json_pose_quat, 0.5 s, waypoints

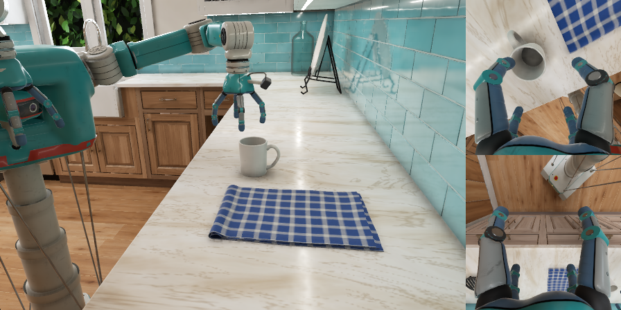R 418 1 233, 0 0 -100, 0 100 0, 126, tips 0 -73 123, 72 0 123, 0 72 123, -72 0 123. L 426 500 160, -1 -1 -100, 86 -51 0, 111, tips 0 62 123, 62 0 123, 0 -62 123, -62 0 123. Camera 1141 -23 401, -77 53 -36, 58 81 -3
{"right": {"position": [0.418, 0.001, 0.233], "rotation": [0.001, 0.000, -1.000, 0.000], "gripper": 0.126, "thumb": [0.000, -0.073, 0.123], "index": [0.072, 0.000, 0.123], "middle": [0.000, 0.072, 0.123], "ring": [-0.072, 0.000, 0.123]}, "left": {"position": [0.426, 0.500, 0.160], "rotation": [0.001, 0.868, 0.496, -0.004], "gripper": 0.111, "thumb": [0.000, 0.062, 0.123], "index": [0.062, 0.000, 0.123], "middle": [0.000, -0.062, 0.123], "ring": [-0.062, 0.000, 0.123]}}

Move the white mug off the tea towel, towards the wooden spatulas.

{"left": {"position": [0.438, 0.540, 0.130], "rotation": [-0.003, 0.709, 0.705, -0.004], "index": [0.063, 0.000, 0.123], "middle": [0.000, -0.063, 0.123], "ring": [-0.063, 0.000, 0.123]}}
